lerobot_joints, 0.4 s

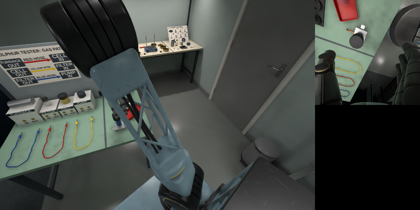R joints -29 22 -35 109 16 54 166, 654 -1 1079, 0 0 -100, -100 0 0, 152, tips 0 -93 176, 30 91 178, 0 91 178, -30 91 178. Torso joints 505. Camera 5 152 1661, 57 -45 -69, -62 -79 0
{"j1.pos": -28.5, "j2.pos": 22.3, "j3.pos": -35.3, "j4.pos": 108.7, "j5.pos": 15.8, "j6.pos": 53.9, "j7.pos": 165.8, "grip.pos": 100, "thumb_x.pos": 0.0, "thumb_y.pos": -92.5, "thumb_z.pos": 175.9, "index_x.pos": 30.3, "index_y.pos": 90.7, "index_z.pos": 178.2, "middle_x.pos": 0.0, "middle_y.pos": 90.9, "middle_z.pos": 178.0, "ring_x.pos": -30.3, "ring_y.pos": 90.9, "ring_z.pos": 178.1, "t1.pos": 505.2}

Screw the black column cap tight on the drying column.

{"done": true}
